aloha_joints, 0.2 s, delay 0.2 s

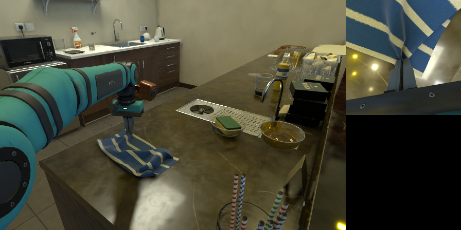R joints -32 20 79 0 81 2, 739 423 16, 0 -1 -100, -50 86 -1, 3. Camera 286 -139 424, 71 55 -44, 61 -79 0
[-0.559, 0.351, 1.372, -0.006, 1.418, 0.032, 0.02]

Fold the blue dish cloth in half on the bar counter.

[-0.559, 0.351, 1.372, -0.006, 1.418, 0.032, 0.05]
